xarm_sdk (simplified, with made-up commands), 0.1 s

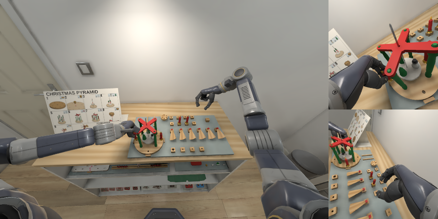R 614 -220 193, -26 22 -94, 65 76 0, 31, tips 15 24 125, 24 70 126, 6 70 126, -10 40 66, -21 39 60. L 480 176 91, 8 -14 -99, -100 -4 -8, 1, tips 16 -39 124, 25 -60 126, 6 -50 124, -11 -42 56, -22 -42 51. Base. Camera 118 1 612, 74 1 -67, 1 -100 0
right.set_servo_cartesian([613.8, -219.5, 193.2, -179.8, -20.1, 139.5])
right.set_gripper_position(277)
right.move_thumb(14.8, 23.6, 124.8)
right.move_index(24.0, 69.6, 125.8)
right.move_middle(6.5, 70.2, 125.6)
right.move_ring(-10.1, 40.1, 66.3)
right.move_little(-21.0, 38.7, 59.8)
left.set_servo_cartesian([479.9, 175.9, 91.5, -175.7, -8.4, -88.1])
left.set_gripper_position(9)
left.move_thumb(15.7, -39.2, 123.7)
left.move_index(25.0, -60.3, 125.9)
left.move_middle(6.2, -50.2, 124.1)
left.move_ring(-10.5, -42.5, 56.1)
left.move_little(-21.8, -41.5, 51.2)
base.move(0.0, 0.0, 0.0)

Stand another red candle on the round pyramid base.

right.set_servo_cartesian([613.8, -219.6, 193.2, -179.8, -20.1, 139.5])
right.set_gripper_position(273)
right.move_thumb(14.9, 23.5, 124.8)
right.move_middle(6.4, 70.3, 125.6)
right.move_ring(-10.1, 40.0, 65.9)
right.move_little(-20.8, 38.6, 59.8)
left.set_servo_cartesian([480.0, 175.0, 89.9, -175.6, -8.4, -88.1])
left.set_gripper_position(0)
left.move_thumb(20.0, -50.9, 119.5)
left.move_index(21.0, -44.8, 119.7)
left.move_middle(5.8, -53.1, 124.9)
left.move_ring(-10.8, -42.8, 55.8)
left.move_little(-21.4, -41.5, 51.2)
